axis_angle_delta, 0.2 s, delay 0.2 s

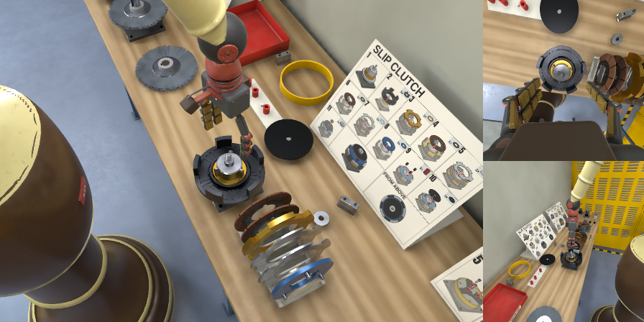R 531 70 220, 0 0 -100, 54 -84 0, 100. Base. Camera 507 -465 962, 5 53 -84, 99 -10 0

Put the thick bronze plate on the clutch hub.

position: 1.2 -0.8 0.1; rotation: -0.44 0.90 0.00 0.1; gripper: 10.3
base: -1.1 0.7 0.0
